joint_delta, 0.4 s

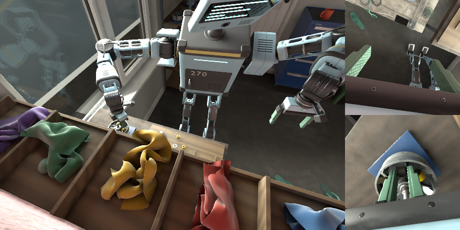R joints 122 79 -119 109 -94 73 -111, 407 -450 901, 0 0 -100, 63 78 0, 19. L joints -10 127 36 110 120 -80 38, 432 340 1122, 0 0 -100, 0 -100 0, 110. Torso joints 457. Base. Camera 940 -54 1685, -63 -12 -76, -18 98 -1

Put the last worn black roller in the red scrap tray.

R503502503502502506500491 B500500500
